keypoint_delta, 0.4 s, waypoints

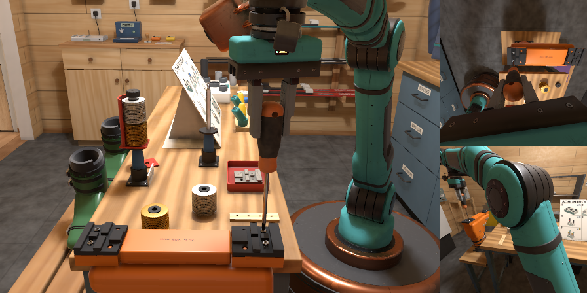R 70 179 518, -1 100 1, -97 0 -23, 31. Camera 1292, 0 37 93, 100 -1 0

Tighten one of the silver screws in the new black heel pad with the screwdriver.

R497493500482499515521500482
